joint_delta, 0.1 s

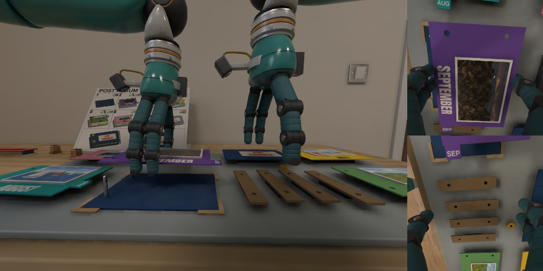R joints 124 62 -77 119 106 -88 85, 418 -94 84, 0 0 -100, 100 -2 0, 122, tips 0 -70 145, 12 69 147, -12 69 147. L joints 120 56 -77 113 101 -92 -97, 439 86 60, -1 7 -100, 100 0 -1, 105, tips 0 61 146, 12 -61 147, -12 -61 147. Torso joints 381. Base. Head 1 6. Camera 187 2 118, 99 2 -10, 2 -100 0

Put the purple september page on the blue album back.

R501500501500501499500499t500500500i500500500m500500500 L509503490536505515532485t500493501i500506501m500505501 B500500500 E501500
